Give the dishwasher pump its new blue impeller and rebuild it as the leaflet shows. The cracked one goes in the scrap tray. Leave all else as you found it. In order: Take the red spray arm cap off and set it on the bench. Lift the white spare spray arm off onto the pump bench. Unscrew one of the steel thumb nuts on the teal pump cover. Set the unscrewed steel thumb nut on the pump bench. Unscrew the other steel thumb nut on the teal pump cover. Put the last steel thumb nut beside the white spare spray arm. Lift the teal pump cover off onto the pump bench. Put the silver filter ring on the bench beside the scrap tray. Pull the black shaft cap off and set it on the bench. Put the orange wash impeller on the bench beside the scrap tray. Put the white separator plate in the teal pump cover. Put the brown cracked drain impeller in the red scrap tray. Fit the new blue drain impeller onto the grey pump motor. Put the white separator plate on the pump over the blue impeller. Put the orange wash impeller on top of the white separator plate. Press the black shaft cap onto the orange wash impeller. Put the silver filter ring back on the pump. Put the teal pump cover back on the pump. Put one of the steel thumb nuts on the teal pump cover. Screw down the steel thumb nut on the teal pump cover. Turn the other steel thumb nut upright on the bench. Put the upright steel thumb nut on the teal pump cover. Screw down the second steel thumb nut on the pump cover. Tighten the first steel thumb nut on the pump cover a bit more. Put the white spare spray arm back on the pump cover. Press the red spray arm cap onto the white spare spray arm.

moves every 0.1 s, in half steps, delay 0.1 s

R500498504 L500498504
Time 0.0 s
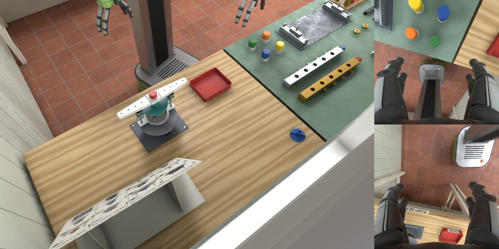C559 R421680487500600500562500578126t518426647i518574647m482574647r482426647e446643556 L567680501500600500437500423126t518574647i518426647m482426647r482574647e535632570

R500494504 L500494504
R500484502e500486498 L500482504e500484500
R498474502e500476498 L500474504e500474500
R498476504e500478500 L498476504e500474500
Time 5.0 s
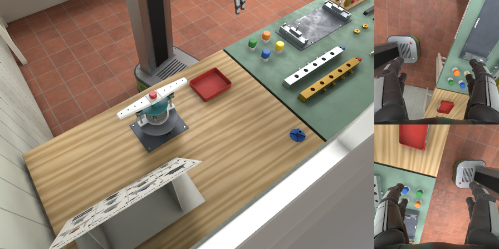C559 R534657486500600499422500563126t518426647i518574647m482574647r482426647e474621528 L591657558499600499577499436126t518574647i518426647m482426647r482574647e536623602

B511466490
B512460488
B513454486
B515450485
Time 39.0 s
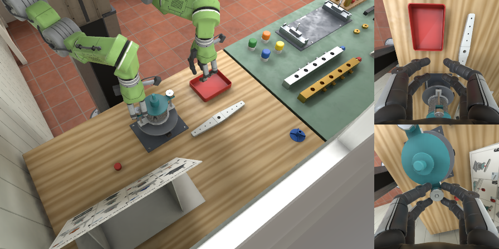C559 R455680373500600500528500404017t519484646i518516647m482516647r482483647e398642418 L510682416499600500557500418025t518520647i518479647m482479647r482520647e465634476

hold
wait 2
L497500500
hold
hold
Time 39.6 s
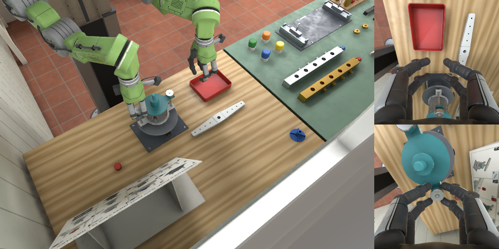C559 R455680373500600500528500404017t519484646i518516647m482516647r482483647e398642418 L510682416499600500557500418025t518520647i518479647m482479647r482520647e465634476

hold
R497500500500498500500t500505500i500495500m500494500r500505500
R497500500500496500500
R497498500501494498500t500505500i500495500m500494500r500506500
R499498502501494498500t500505500i500495500m500500499r500506500
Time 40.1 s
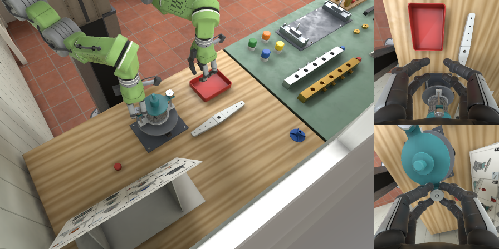C559 R455680373500600500530500405008t519488647i518512647m482513648r482488647e398642418 L510682416499600500557500418025t518520647i518479647m482479647r482520647e465634476

R499498502500492500500t500505500i500495500r500506500
R499500502500482500500t500505500i500495500r500503500 L499498502
R499500502500444500500i500499500m500499500r500502499
R499500502500404500500t500505497i500492496m500491497r500510495
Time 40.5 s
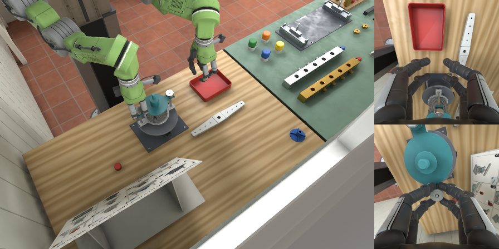C559 R455680373500600501549500413000t519493647i518509647m482514647r482490648e398641418 L510682416499600500557500418025t518520647i518479647m482479647r482520647e465634475

R499498502500384500500t500509495i500485492m500484493r500517492
R499498502498380499500t500511493i500480489m500479490r500522489
R499498502498378499500
R498496503500378500500m500485493
